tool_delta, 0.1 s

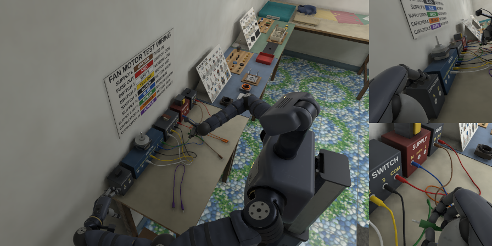R 50 1088 996, -42 90 7, 31 7 95, 1, tips 17 35 106, 19 56 108, 7 45 63, -10 43 56, -22 42 51. L -283 1014 512, 36 80 48, 13 47 -87, 96, tips 15 12 123, 21 -106 124, 4 -106 125, -13 -107 122, -28 -104 102. Camera 1166, 1 70 71, 100 -1 0

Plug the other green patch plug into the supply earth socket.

R500525497495501516499t501504498i502495497r500500500l501499501 L500500500500500500500
